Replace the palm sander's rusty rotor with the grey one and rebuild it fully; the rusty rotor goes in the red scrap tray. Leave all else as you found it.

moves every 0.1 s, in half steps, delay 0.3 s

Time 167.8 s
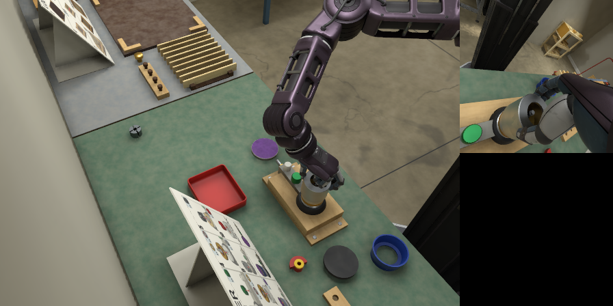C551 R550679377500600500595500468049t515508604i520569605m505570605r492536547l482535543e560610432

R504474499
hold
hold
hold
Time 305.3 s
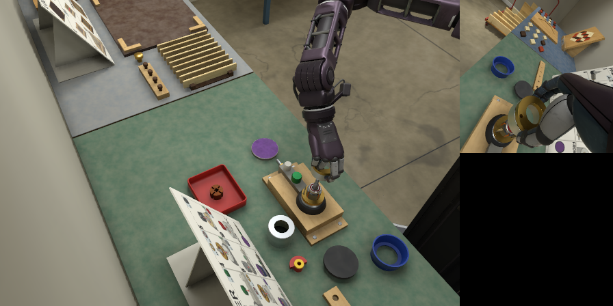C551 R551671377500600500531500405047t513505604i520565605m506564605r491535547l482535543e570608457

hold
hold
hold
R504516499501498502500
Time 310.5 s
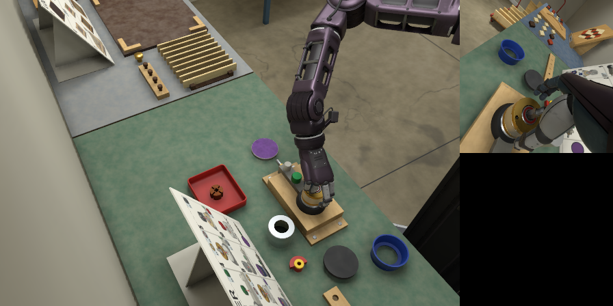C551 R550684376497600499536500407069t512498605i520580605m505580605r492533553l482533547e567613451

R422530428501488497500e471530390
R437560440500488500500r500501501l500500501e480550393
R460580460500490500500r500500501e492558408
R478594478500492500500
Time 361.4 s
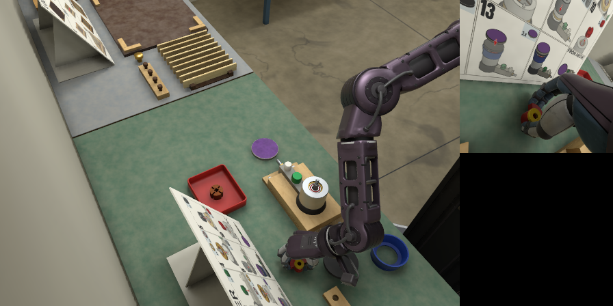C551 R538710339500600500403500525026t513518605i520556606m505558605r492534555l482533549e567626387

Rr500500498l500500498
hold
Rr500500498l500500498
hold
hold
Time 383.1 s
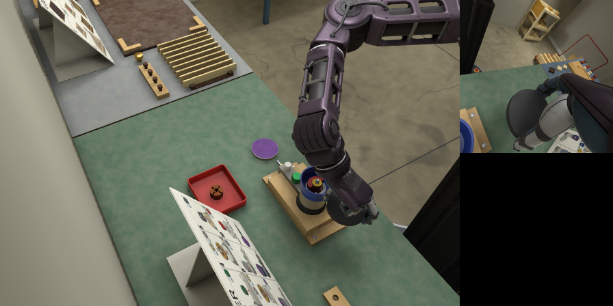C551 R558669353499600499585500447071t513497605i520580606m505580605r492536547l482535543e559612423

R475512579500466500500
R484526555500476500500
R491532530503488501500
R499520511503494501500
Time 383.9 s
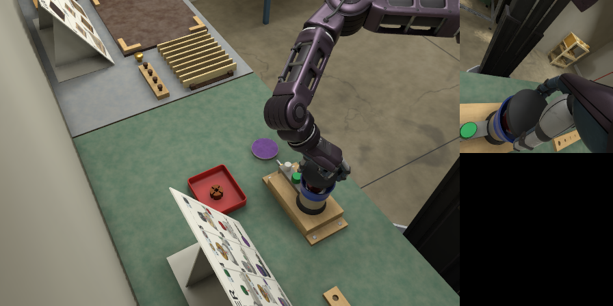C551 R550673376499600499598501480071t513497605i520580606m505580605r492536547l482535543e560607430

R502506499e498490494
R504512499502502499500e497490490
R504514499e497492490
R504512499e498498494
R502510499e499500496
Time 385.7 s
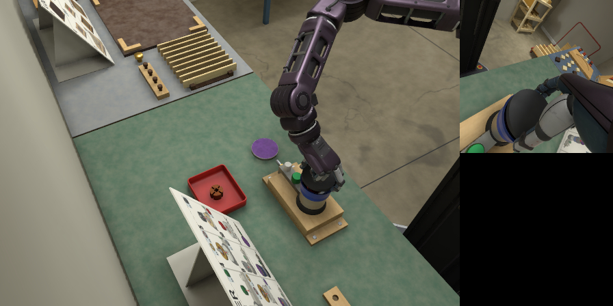C551 R550677377500600501568501427071t512496605i520580606m505580605r492536547l482535543e563605442

R502504499500568500500
R504504499500564500500e509484514
R506504498500562500500t503517502i498491501e512516524
R504504499500564500500
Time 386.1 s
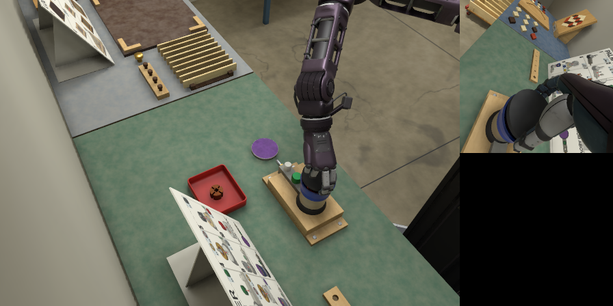C551 R550677377500600500504500400071t512496605i520580606m506580605r492536547l482535543e568600453

R502504499500566500500
R504504499500580500500
R504504499500598500500
R504504499500612500500
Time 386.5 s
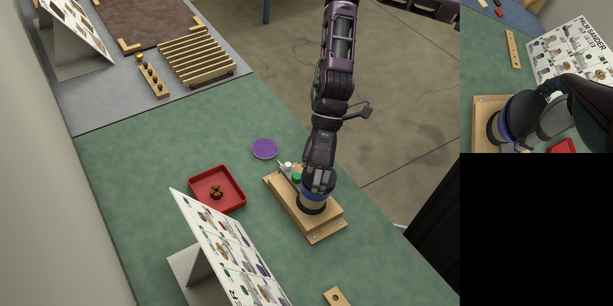C551 R550677377500600501469501405071t511496605i520580606m505580605r492536547l482535543e569602456

R503502497498616501500e470530438
R505504496500612500500e461508416
R506504494500600500500
R504504494502596499500
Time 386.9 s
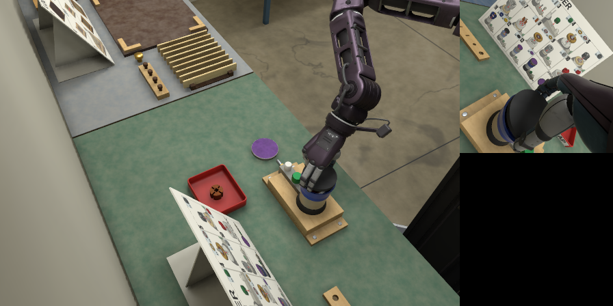C551 R550677377501600501421501438071t512496605i519580606m505580605r492536547l482535543e569609455

R503502497503602501500e472374335
R502502499503612501500t506515502i499490501e492388332
R502502499503616501500e507432363
R501502497502606499500e511466398
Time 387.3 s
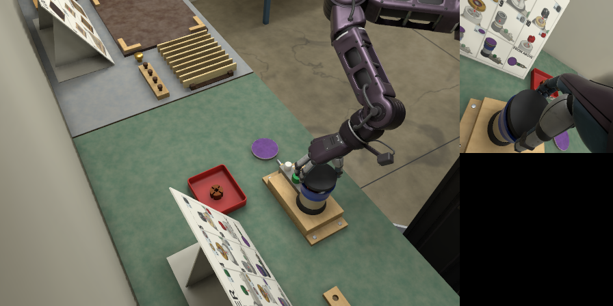C551 R551677377501600499400501501071t510497605i519581605m505581605r492536547l482535543e561604436

R501502497502572499500
hold
hold
hold
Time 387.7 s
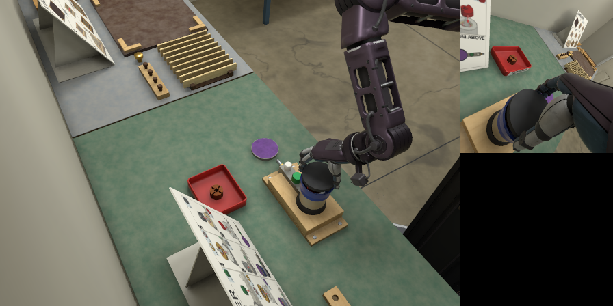C551 R551677377500600500426500567071t513497605i519581605m505580605r492536547l482535543e561588410

Rt502511501i500493501m500493500e502494493
Rt500503500i500498500m500498500
R501500496t500499500i500501500m500501500e506486486
R499498496t500497500i500503500m500503500e506484487
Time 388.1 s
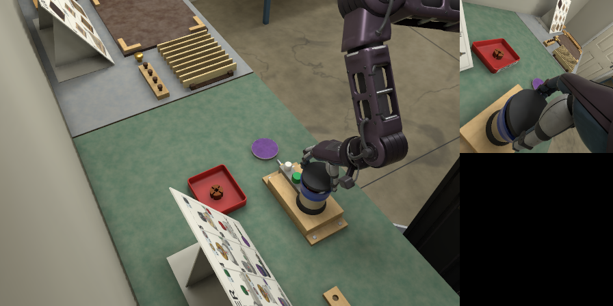C551 R551677377500600500436500576071t513497605i519581605m505580605r492536547l482535543e561588407

R499498498500498500500t500496499i500503500m500506500
R502500499500490500500t500496499i500506499m501509500r500499504l500499503
R503500501500456500500m501506500r500499503
R502500499500418500500r500498503l501498503
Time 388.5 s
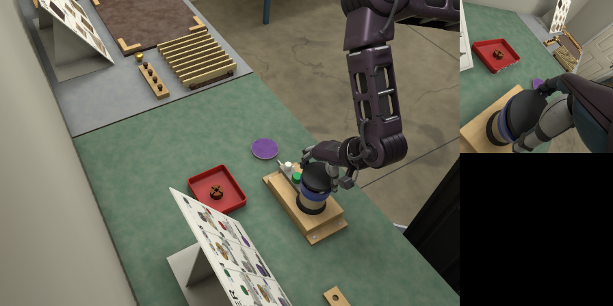C551 R550677377500600500436500576076t513494605i519583605m505582605r492536547l482535543e562586405

R504498499500394500500r500499504l501498503e495494569
R506498498500386500500t500499500e493512597
R504500501500384500500e496526625
R503500501500384500500r500500502l500500501e506534637
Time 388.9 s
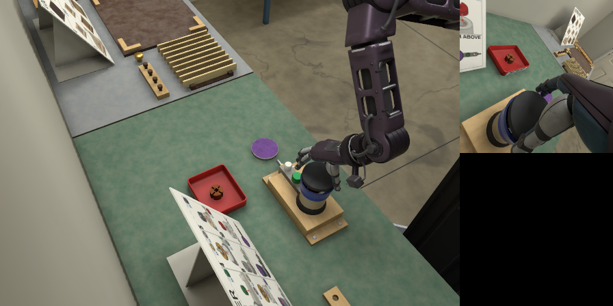C551 R550677377501600500418500557081t513490604i519589604m505590605r492534551l482533546e562584408

R502500499498384501500
R504498499498386501500l500501501
R504498499498390501500
R502500499500394500500
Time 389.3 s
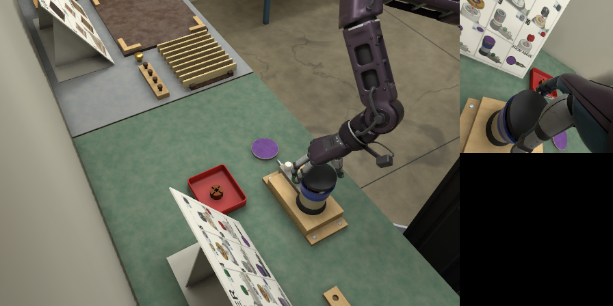C551 R550677377501600501403501476081t513489603i519589604m506590605r492534555l482532549e563589434

R500500500500414500500
R499498498497434499500
R499498498497450499500
R499498498497454499500
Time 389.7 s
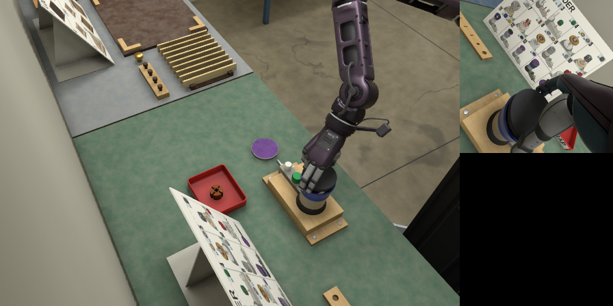C551 R551678377500600502437501423081t513490603i519589604m506590605r492534555l482533550e566592447

R499498498500454500500
R501500497501452502500e500520506
R503500497501448502500
R504500499500446500500e504564526
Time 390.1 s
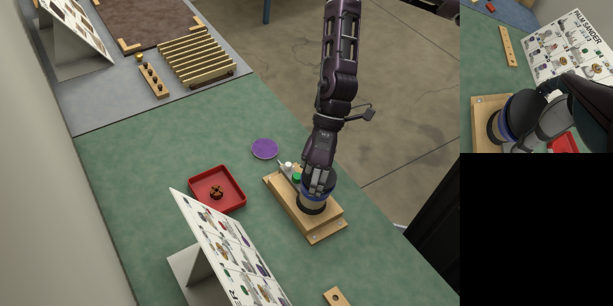C551 R550677377500600501470501405081t513490603i519589604m506590605r492534555l482533550e568593450

R504498499499444498500e500564515
R504498499499432498500
R504500499500412500500
R503498497498394501500
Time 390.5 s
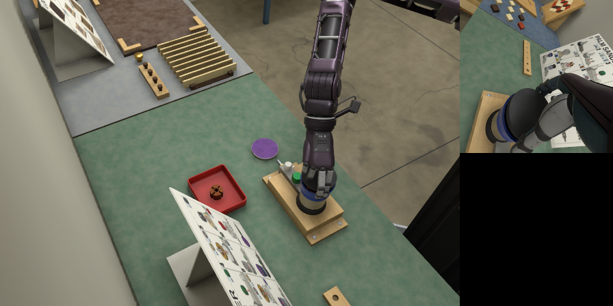C551 R550677377499600501503501400081t513490603i519589604m506590605r492534555l482533550e568599452

R501500497498386501500e470522426
R501500497500384500500t500505501i501492501m500495500e469506411
R501500497500384500500e470496398
R503498497502408499500t500506501m500495500e479484414
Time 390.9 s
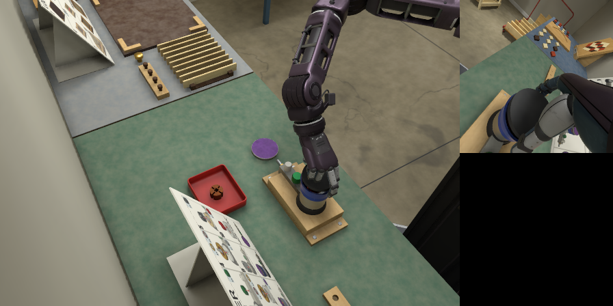C551 R550677377500600500554501416081t513490603i519589604m506590605r492534555l482533550e565608448

R502498499503450501500t500505500i500501500m500495500
R501498502503506503500t499506502i499496501m500498500
R503500503501560502500t499511502i499491501m500495500r500500498l500500498
R503498501501598502500t501518502i499489501m500493500
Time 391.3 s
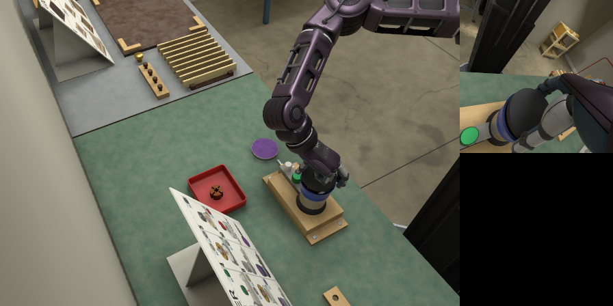C551 R550677376501600499596499472077t513494604i520582605m506585605r492534555l482533550e560608431

R503500501500614500500t503518502i499491501r500500497l501500498
R502500499500618500500t505519501i499489501m500493500l501501498
R504500499500616500500r500500498
R504500499500606500500i499488501r500500498l500500498e527472557
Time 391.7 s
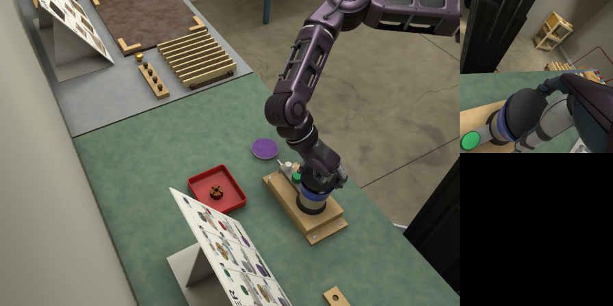C551 R550677377500600500586500448071t510497605i520581605m505581605r492534554l482533548e561607437

R504498499498588501500t503517501r500500498l500500498
R504498499499570503500t503515501i499489501r500500498
R504500499501562502500t503513501i499491501m500495500r500500498l500500498e507468508
R506500498500560500500t503512501m499496500l500501499e507488510
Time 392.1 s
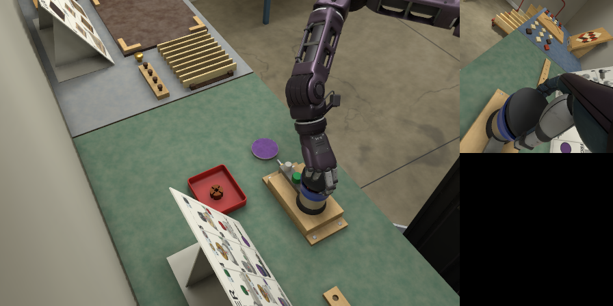C551 R550677377500600501528501404070t512498605i520581605m505581605r492534551l483534546e567605451

R508500498500562500500t503511502i499492501r499501498l500501499e512522524
R505498496500562500500t503509502i499493501m500498501e514550529
R503498497500566500500t504508501i500494500l500501499
R503500497500582500500t504512501i500493500m501497500r500501499
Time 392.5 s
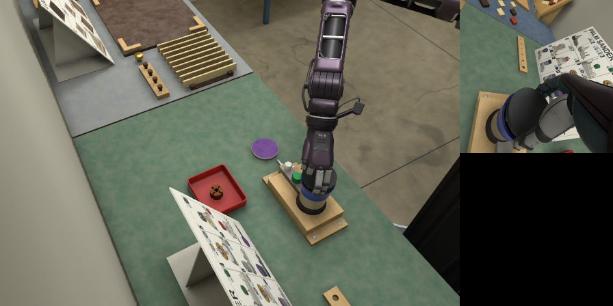C551 R550677377500600501485501401071t513498605i520581605m505581605r492533549l482534544e568599454

R503500497501602502500t504518501i500490501m500494500
R503498495501614502500r500501500
R503498495501614502500t504512501i499492501m500496500r500501500e466522433
R504498492500604500500t504508501i499493501m500498500e459490412
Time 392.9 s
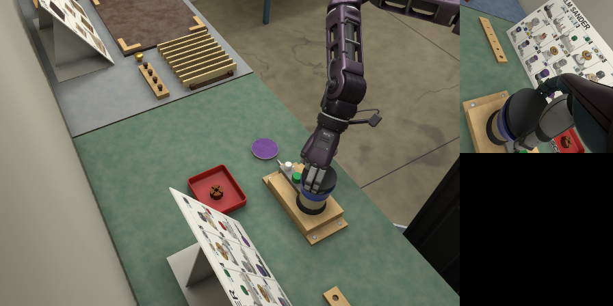C551 R550677377501600501437501423071t512498605i520581605m505581605r492535547l482535543e569609456

R506500492500596500500t503506501i499494501m500499500
R503500495503592501500t503504501i500495501m501500500l500500501e463386350
R499498498503600501500t503503501i500495501r500500501l500499501e480374332
R498496501505612503500t504505501i500494501m501497500r500500502l500499502e497396341
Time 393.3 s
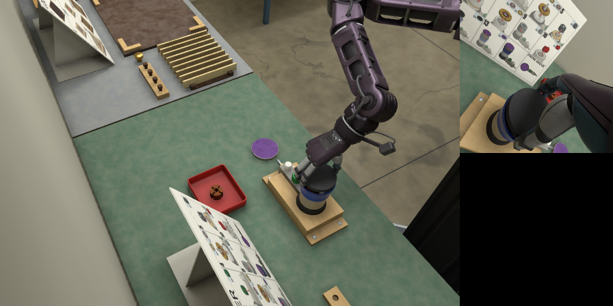C551 R550677377501600499401501484071t512498605i519581605m504581605r492536547l482535543e562608441

R500496500503618501500t504511501i499492501m500495500r500500501l500500501e509442371
R500496500503600501500t503507501i500495501m500497500e511466410
R499498498502562499500t500501500i500499500m500501500r500500499l500500499e510482444
R501498497502508499500t499497500i500502500m500503500l500500499
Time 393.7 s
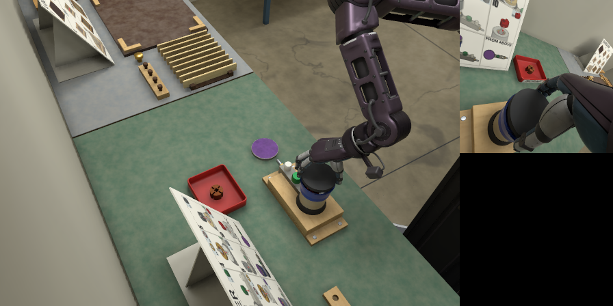C551 R550678377501600499412501548072t512497605i520581605m505582605r492536549l482534544e560590413

R502498499502450499500t499496500i500504500m500505500e504480507
R503498501500408500500t501495499i500507499m500506500r500500501l500500501
R503498501500388500500t501495499i500506499m500505500r500500503l501498502e499488568
R504500501500386500500t501496499r500499503l500499502e496510598
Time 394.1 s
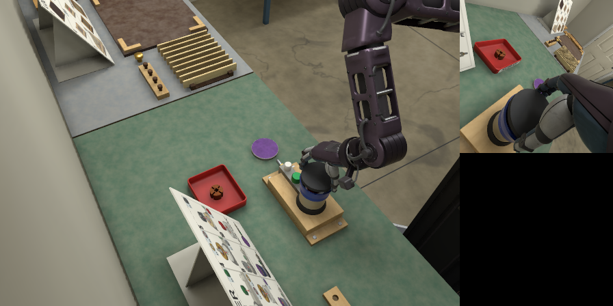C551 R550678377501600500433501575075t512495605i520582605m505583605r492536548l481535544e561587407

R504500499500384500500l501498503e500526624
R504500499500384500500t500501500i500499500r500498503e509532634
R504498499500384500500t500501500l501499502e521536636
R504498499500386500500r500499503
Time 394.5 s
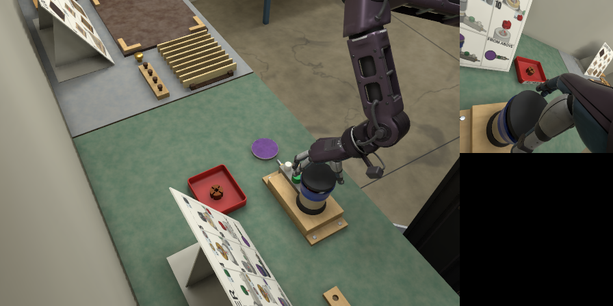C551 R550677377501600500402501518081t513489603i520590604m505589605r492535550l482533545e561585418

R502498499498390501500l500500501
R502500499498396501500l500500501
R500498500498416501500r500501501
R499498498498438501500l500500501
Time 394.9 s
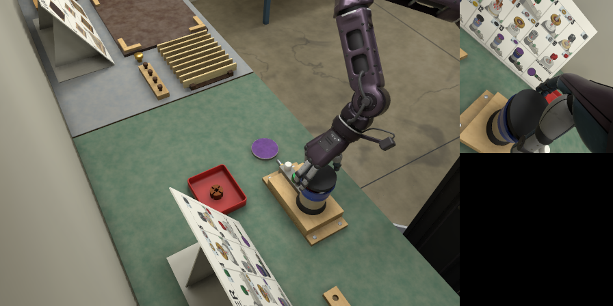C551 R550678377501600501416501446081t513490603i520589604m505590605r492533553l482532548e564591441

R501498497500452500500
R501500497500456500500l500501501
R499500498500454500500e499508503
R499500498500452500500e501528510
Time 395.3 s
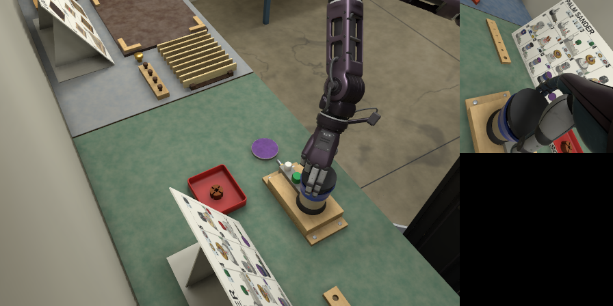C551 R550678377500600501463501407081t513490603i520589604m505590605r492534555l482532549e567593450

R503498497498450501500
R506498498499446498500e502566520
R504498499499444498500
R503500501500430500500
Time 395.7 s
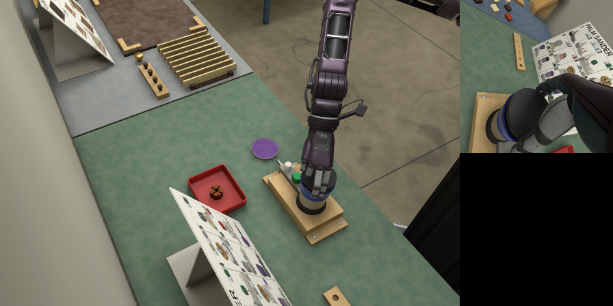C551 R550678377499600501487501401081t513490603i520589604m505590605r492534555l482533550e567594450

R504502499500408500500
R503498497498392501500
R503498497498386501500e469518422
R501498497500384500500e468506407
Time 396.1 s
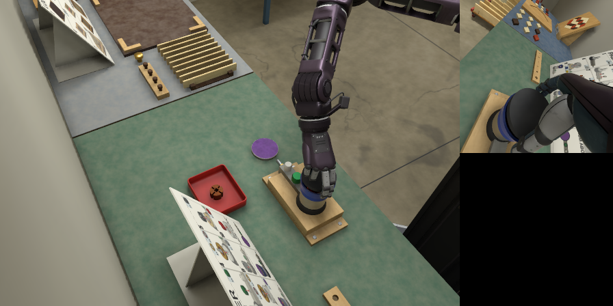C551 R550678377500600501525501403081t513490603i520589604m505590605r492534555l482533550e567605452

R501498497502386499500e471488398
R501498497502414499500
R502498499501456502500
hold
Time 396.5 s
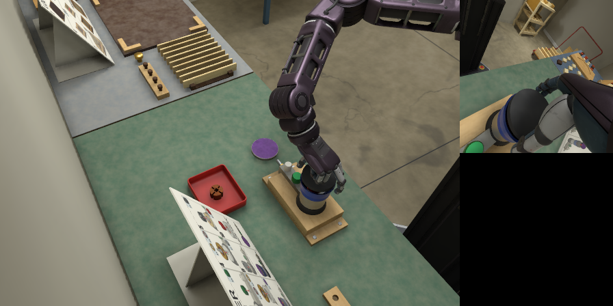C551 R550678377500600499583500444081t513490603i520589604m505590605r492534555l482533550e562609439

hold
R502498499
hold
Rt500507502i500492502m500495500
